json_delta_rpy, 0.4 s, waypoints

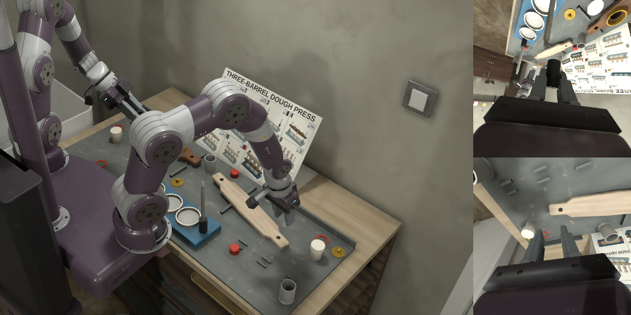R 437 -348 146, 21 -9 -97, 20 98 -5, 34. L 369 145 292, 26 -66 -71, 93 36 0, 24. Base. Camera -467 -836 1226, 61 45 -65, 62 -78 4

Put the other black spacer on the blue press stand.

{"right": {"position": {"x": 16.5, "y": -24.2, "z": -3.8}, "rotation": {"roll": 4.6, "pitch": 9.9, "yaw": -7.1}}, "left": {"position": {"x": -23.0, "y": 2.0, "z": -10.2}, "rotation": {"roll": 0.1, "pitch": 0.3, "yaw": -3.1}, "grip": 0.21}}
